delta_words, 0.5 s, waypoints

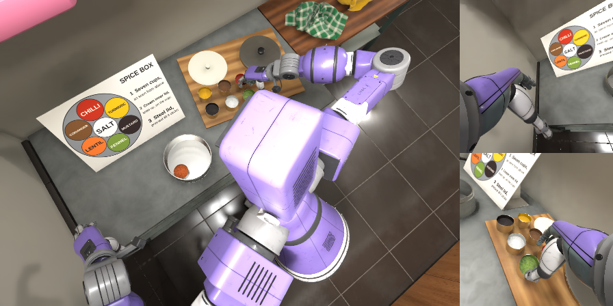R 130 958 517, -8 99 -14, -87 0 49, 43, tips 15 7 124, 15 86 125, 6 44 74, -10 41 66. L -277 735 -42, 0 100 0, 84 0 -54, 96, tips 15 12 123, 21 -106 124, 4 -106 125, -13 -107 122. Base. Camera 1060, 5 97 25, 100 -5 0

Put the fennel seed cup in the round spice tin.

R right 4 down 20 away 1 tipaway 0 close 1t500500500i500500500m500500500r500500500 L right 0 tipaway 0
